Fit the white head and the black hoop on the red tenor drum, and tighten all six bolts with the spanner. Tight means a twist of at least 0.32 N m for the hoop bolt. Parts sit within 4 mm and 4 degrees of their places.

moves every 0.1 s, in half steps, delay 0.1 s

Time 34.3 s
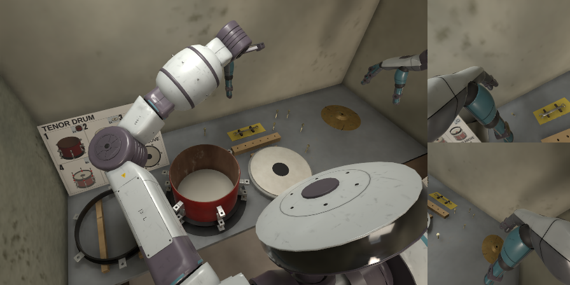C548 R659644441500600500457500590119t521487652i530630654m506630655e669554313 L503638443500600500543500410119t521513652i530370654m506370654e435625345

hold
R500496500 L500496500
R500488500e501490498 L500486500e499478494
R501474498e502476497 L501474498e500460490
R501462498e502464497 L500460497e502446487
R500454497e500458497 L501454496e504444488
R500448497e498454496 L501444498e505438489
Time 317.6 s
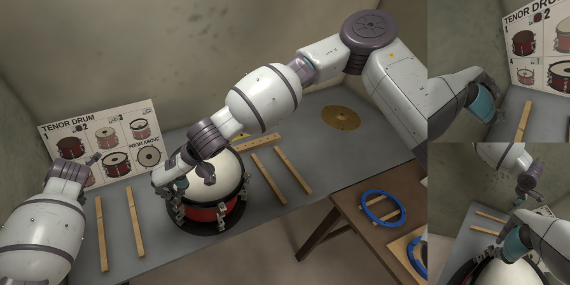C548 R465667339501600501401501487000t521544653i524573655m509554593e587571388 L378686344500600500595500470032t522468653i530416655m506416654e429617223

R494496499497448501500i501495500e516586523
R496500500497444501500t500504500i501495500e510620522
R497506501498438499500t500504500i501495500e491624514
R496502500498434499500t500504500i500497500
R494498495498430499500t500501499i500497499
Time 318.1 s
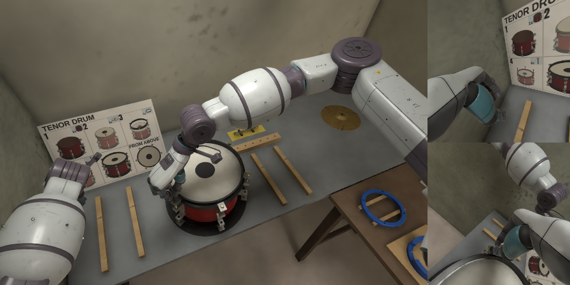C548 R464667339500600501416500446000t522548653i525567655m509554593e588592392 L378686344500600500595500470032t522468653i530416655m506416654e429617223

R494496493499420497500t500506498i501492497m500500498e439546480
R495498491499408497500t500508497i501491497m500499496e417534470
R495500491499396497500t501510498i501495499e398526459
R496502489501386498500t501509498m500500496e385518449
R497498488502382496500i501497499m500500497e381504438
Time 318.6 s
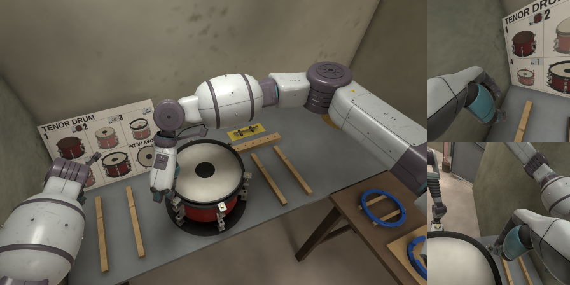C548 R463667338499600500483500401000t521547653i525562654m509554590e572605387 L378686344500600500595500470032t522468653i530416655m506416654e429617223

R500496485502382496500t501512496i501490496m500500497e387480434
R501496487502408496500t502513496i502487496m500500496e413474446
R502496492504452495500m500500496
Rt502513496m500500496
Rm500500496
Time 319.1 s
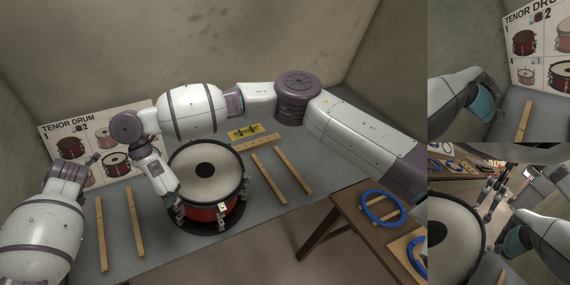C548 R463666335499600499562500422000t521550653i525565655m509554584e550603375 L378686344500600500595500470032t522468653i530416655m506416654e429617223

Rt501510497i501490497m500501497
Rt501509497i501491497
R498500499500500500500t501505498i500494498m500501501
R501504503t501501500i500501500m500500505
R511516510t501502500i500501500m500499508
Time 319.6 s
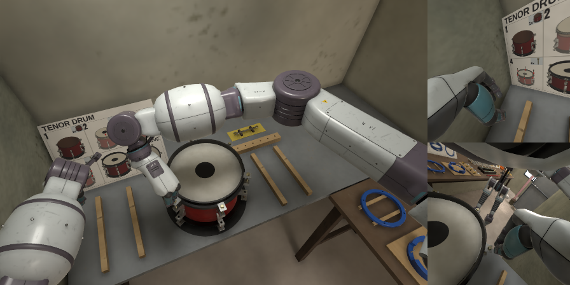C548 R463666335500600500563500422000t521549653i525564655m509555580e550603374 L378686344500600500595500470032t522468653i530416655m506416654e429617223

R517528515500502500500t501504499i500499500m500499508
R513532510500508500500t501504499i500501500m500500506
R503526503500524500500m500500504
R498516499500564500500t502513496i502490496m500500501e549508532
R497516501500602500500t502515495i502487495m500500496e586506551
